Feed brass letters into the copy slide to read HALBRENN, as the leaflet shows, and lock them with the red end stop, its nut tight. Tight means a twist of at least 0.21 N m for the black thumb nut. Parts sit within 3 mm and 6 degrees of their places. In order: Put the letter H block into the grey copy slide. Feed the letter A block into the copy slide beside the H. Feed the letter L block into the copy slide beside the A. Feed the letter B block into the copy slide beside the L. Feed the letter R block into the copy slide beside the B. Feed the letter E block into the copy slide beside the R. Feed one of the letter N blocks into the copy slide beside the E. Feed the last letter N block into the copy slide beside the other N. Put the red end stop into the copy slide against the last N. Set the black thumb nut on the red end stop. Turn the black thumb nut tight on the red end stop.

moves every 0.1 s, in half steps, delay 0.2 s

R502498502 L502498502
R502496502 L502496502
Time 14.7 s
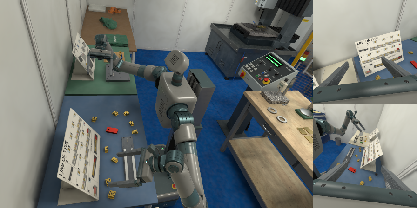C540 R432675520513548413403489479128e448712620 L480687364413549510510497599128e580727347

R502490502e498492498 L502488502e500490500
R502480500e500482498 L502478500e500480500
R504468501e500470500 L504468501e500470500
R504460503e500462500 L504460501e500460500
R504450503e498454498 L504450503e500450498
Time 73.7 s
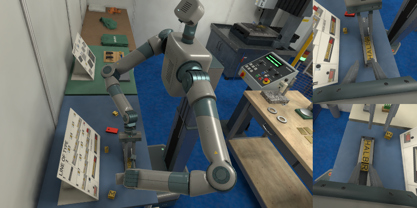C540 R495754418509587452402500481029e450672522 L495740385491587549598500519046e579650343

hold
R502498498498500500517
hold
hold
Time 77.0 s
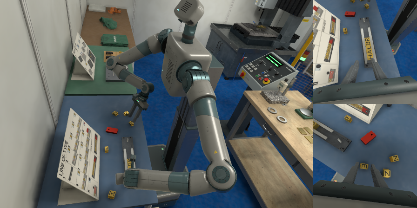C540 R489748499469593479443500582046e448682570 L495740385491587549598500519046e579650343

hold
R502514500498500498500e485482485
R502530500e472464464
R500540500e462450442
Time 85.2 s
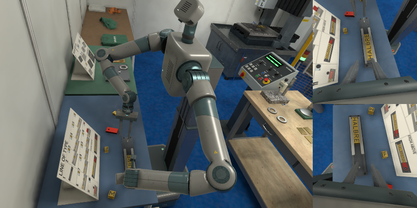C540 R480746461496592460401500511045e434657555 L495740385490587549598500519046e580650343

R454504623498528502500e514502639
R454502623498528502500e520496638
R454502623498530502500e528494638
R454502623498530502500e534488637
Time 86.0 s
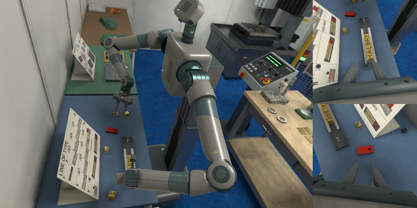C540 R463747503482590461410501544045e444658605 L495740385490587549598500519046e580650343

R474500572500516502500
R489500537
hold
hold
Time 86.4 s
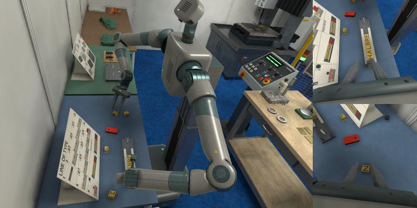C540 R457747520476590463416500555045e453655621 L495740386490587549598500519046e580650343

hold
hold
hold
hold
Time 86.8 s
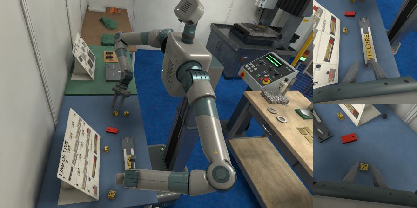C540 R457748520476590464417500555045e453655621 L494740385491587549598500519046e579650343

hold
R502500500
hold
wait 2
R502514502
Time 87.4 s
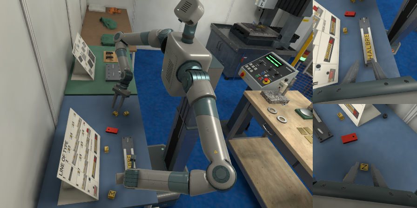C540 R457748520476590464417500555045e453655621 L495740385491587549598500519046e580650343

R500530502498500502500
R500540500
R500540502e516532499
R502530502e518530503
R502522502e517526505
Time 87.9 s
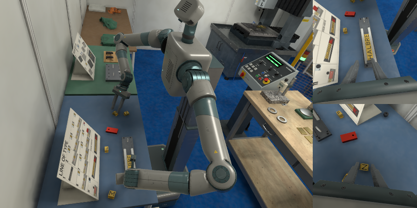C540 R457753520476590463417500555045e455659620 L495740385491587549598500519046e580650343

Re511514504
hold
hold
R502500502
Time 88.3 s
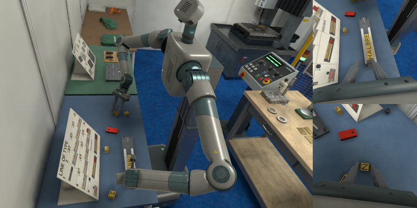C540 R456756520476590463417500555045e457663621 L495740385491587549598500519046e580650343

R502500502500500500473
hold
hold
hold
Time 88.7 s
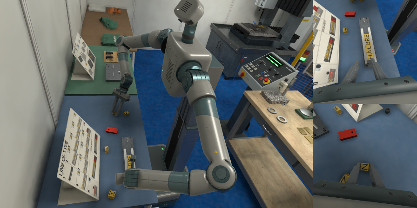C540 R456757520476590463417500555029e457663621 L495740385491587549598500519046e580650343

R502494500
R505468495500498500500
R510440482500494500500
R524432450500484500500e463480462
R539442416500474500500e445494424
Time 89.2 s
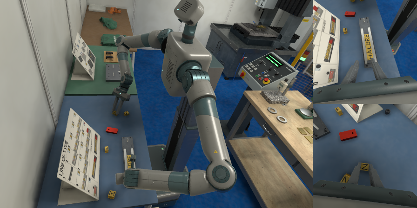C540 R457752519476590463416500554029e456661621 L495740385491587549598500519046e580650343

R552466388500466500500e437510392
R557482377500462500500e441520374
R559492375500462500500e447520365
R561494375498460500500e455516363
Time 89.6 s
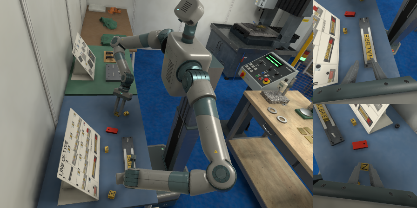C540 R464745502483590459408500538029e446662605 L495740385491587549598500519046e579650343

R561494377498460500500e460508360
R561494377498460500500e467502357
R559494377500462500500e471496354
R559494377500462500500e480492353
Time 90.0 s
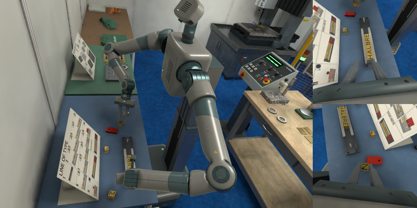C540 R475745479493590456401500515029e439664581 L495740385491587549598500519046e580650343

R559496377500462500500e488486353
R558500381498462500500e495484360
R550514400498468500500e505492383
R539528426498476500500e511502412
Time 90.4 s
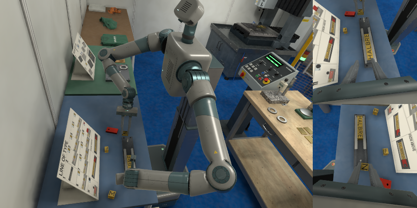C540 R485745457503590456400500492029e436663555 L495740385491587549598500519046e580650343

R522526459498486500500e512508449
R509514483e506506479
Re503504494
hold
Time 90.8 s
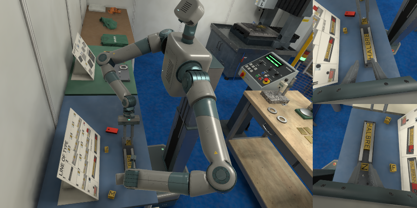C540 R489749447508590457402500481029e438663544 L495740385491587549598500519046e580650343

hold
R502508502
R501518504
R501524504
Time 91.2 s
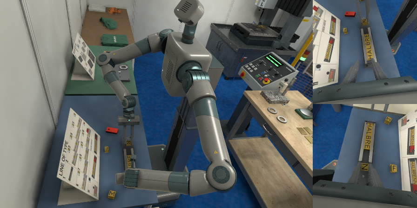C540 R489749447509590456402500481029e438664544 L495740385491587549598500519046e580650343

R499522504
R500514502
R502510500
R505504495
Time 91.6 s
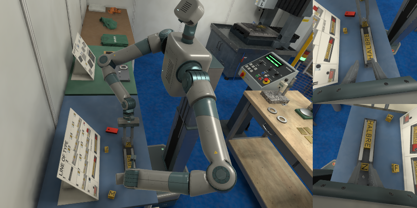C540 R489754447509590456402500481029e439667544 L495740385491587549598500519046e580650343

R506500489
R505500485
R506500479
R506500469e505494462
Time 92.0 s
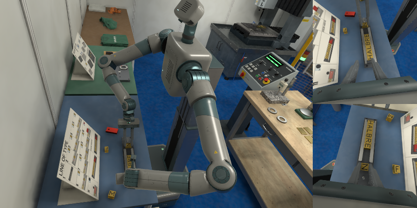C540 R490754446509590456402500481029e440667543 L495740385491587549598500519046e580650343

R510500457e510496451
R512500447
R513500445
R511500453
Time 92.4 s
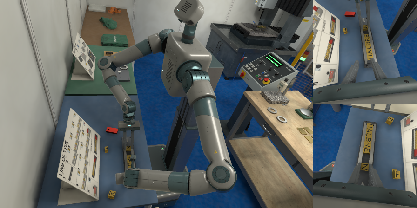C540 R491754439509590456402500481029e442667536 L495740385491587549598500519046e579650343

R509500465
R506500479
R505500487
R503500493
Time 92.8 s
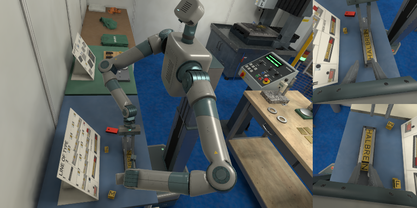C540 R492754431509590456402500481029e444667529 L495740385491587549598500519046e579650343

R503498496
hold
R502498500500498500517
hold
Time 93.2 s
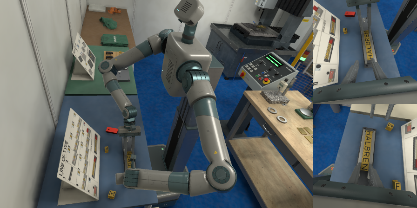C540 R493754430509590456402500481029e444668528 L495740385491587549598500519046e579650343

hold
hold
hold
hold
hold
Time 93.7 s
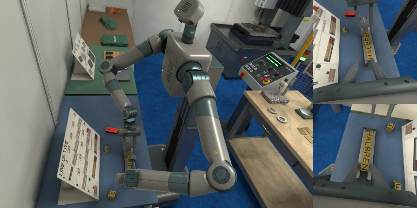C540 R493754430509590457402500480046e444667528 L495740385491587549598500519046e580650343

R496468509 L496500542500498500500
R488442522e475460515 L492504584498494500500
R467436553e460450549 L487506620498490500500
R449452584498500500500e455452583 L484504633498488502500
R437470606496500499500e455458614 L483504637498488502500
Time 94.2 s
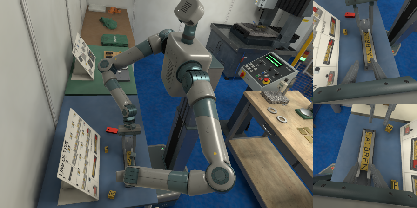C540 R491748432509590457402500480046e441662532 L494741393490587549598499521046e578654345

R432482611e462462623 L485504640498488500500
R431488613496500499500e470460624 L485504640500488500500
R431492613 L485504638500488500500
R429492613498500500500 L485506638500488500500
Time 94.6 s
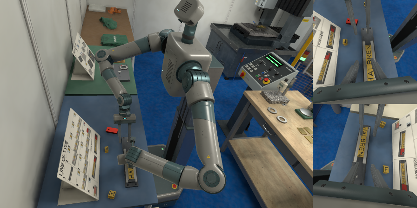C540 R480743449509589455402500480046e434656552 L491742417487588546596500528046e574668350

R429492613498500500500e490450624 L485506638498488500500
R429490614498500500500e495442619 L483504637498488500500e452614588
R429490614498500500500e500436616 L483504637498488500500
R429490614496500499500e507434609 L485506638498488500500
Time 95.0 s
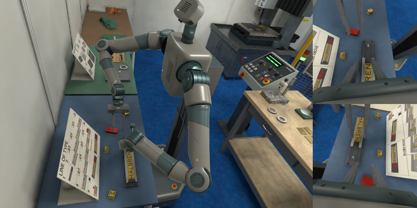C540 R468742469509588453402500480046e432648575 L488744441483588545594500535046e567687363

R432492611 L485506638498488500500
R433492605e516440597 L485506638498488500500
R441492594498500500500e522458586 L485506638498488500500
R461494564e517476558 L486504636498488500500
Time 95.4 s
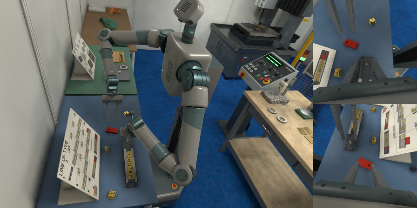C540 R455740488509587451402499481046e434637594 L485745464481588543591500542046e558705382

R481496533 L486504636498488500500
L486506636498488500500
L486506634500488500500
L486504634500488500500
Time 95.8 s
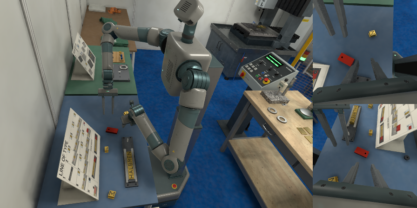C540 R448740499509586450402500480046e436634602 L482746488478589540587500548046e549717405

L486504634500488502500
L487504632498488500500e437506602
L489504620498488500500e404486563
L491502580e413480526
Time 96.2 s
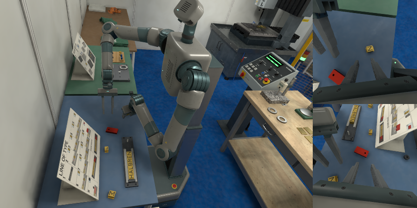C540 R448740499509587451402500480046e436634602 L479748512476589538584500555046e542722428

Le450488505
hold
L504498499
L504498499
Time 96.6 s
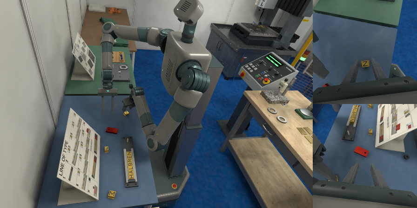C540 R448740499510587451402500481046e436634602 L477748525474590536581500559046e531720431

hold
hold
hold
R503500496 L503500496
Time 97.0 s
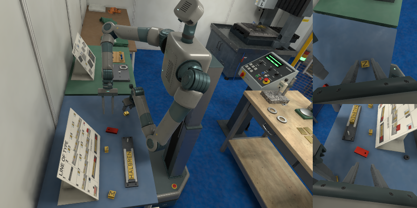C540 R448740499509587451402500480046e436634602 L477748525474590536581500558046e531720431

hold
R503498496 L503498496
hold
hold
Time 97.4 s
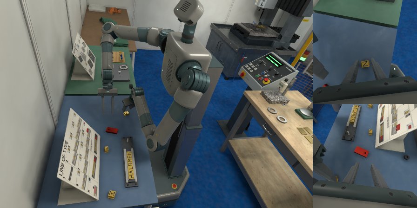C540 R448740499509587451402500481046e436634602 L477748525474590536581500558046e531720431

hold
L503514496
L501528496e500496482
L503538496e497494475
L501536496e490494476
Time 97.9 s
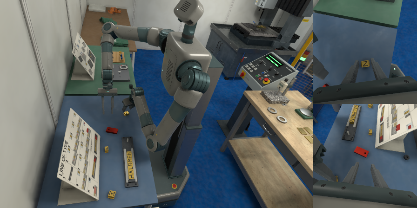C540 R448740499509587451402500481046e436634602 L477750525474590536581500558046e532720430

L503528496e494496480
L502518498e494498487
L502508500e497498493
Le497498495
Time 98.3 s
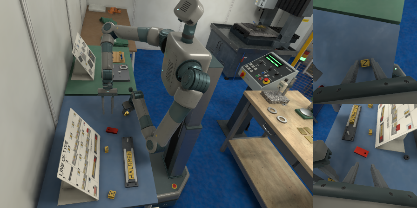C540 R448740499509587451402500480046e436634602 L477756524474590536581500558046e531719427

hold
hold
hold
L502498498500500502472
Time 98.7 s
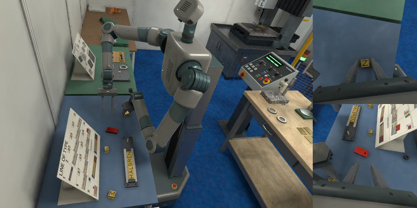C540 R448740499509587451402500481046e436634602 L477757525474590536581500558046e530719427

hold
hold
hold
L503482494
L504452489
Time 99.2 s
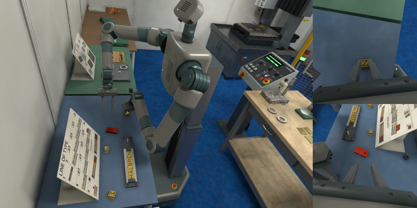C540 R448740499509587451402500481046e436634602 L477756525474589536581501558029e531719427

L507434465502506500500
L512436429500512500500
L517456393500518500500
L520474376500520500500
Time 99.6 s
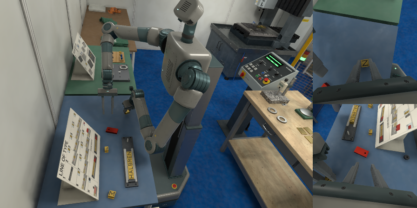C540 R448740499509586451402500480046e436634602 L478748519474589537583500556029e528717422

L522488368500520500500
L524494368500522500500
L524496368500522498500
L522496368500522500500
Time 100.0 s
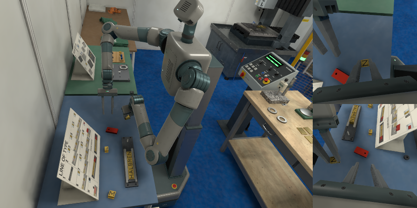C540 R448740498509587451402500480046e436634602 L481745497479589540589501546029e532710398

L522496368500522500500
L522496368500522500500
L522496368500522500500
L522496368500522500500
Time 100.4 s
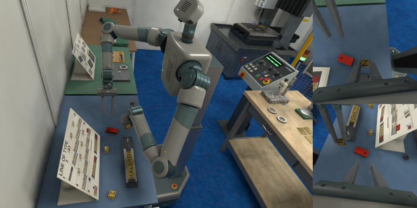C540 R448740498509587451402500481046e436634602 L485745474485589542594500533029e540696375

L521508380500520500500
L517526403500514500500
L512532437500510500500
L507522467
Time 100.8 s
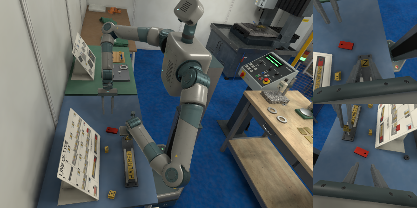C540 R448740498509587451402500480046e436634602 L488746453490589544598500521029e550681359

L502508488498502500500
hold
L502498502
hold
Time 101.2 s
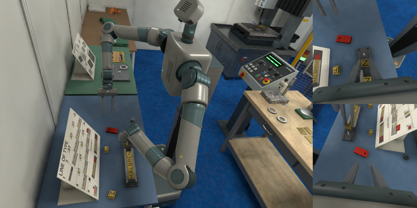C540 R448740498509587451402500481046e436634602 L489749449491589544598500519029e552679357

hold
hold
L504496503
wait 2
L502498502
hold
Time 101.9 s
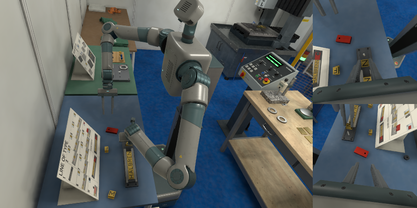C540 R448740498509587451402500480046e436634602 L489749449491589544598500519029e552679357

hold
L500510502
L500520502
L500524502
L500522502
L502516500
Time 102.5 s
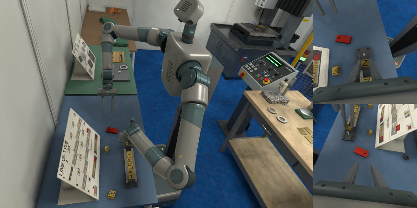C540 R448740498509587451402500481046e436634602 L489751450491589544598500519029e552680358

L502510498
L503504493
L505502487
L505502483
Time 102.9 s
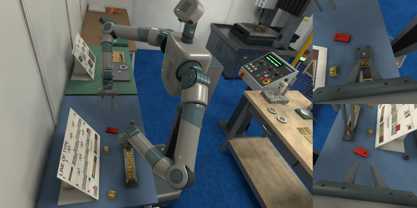C540 R448740498509587451402500481046e436634602 L489754449491589544598500519029e552681358

L506502479
L508502471
L509502463
L509502463
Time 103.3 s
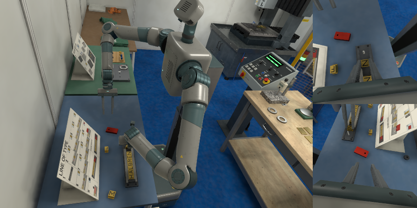C540 R448740498509587451402500481046e436634602 L489754447491589544598500519029e554678356

L508502471
L506502479
L505502485
L504500489
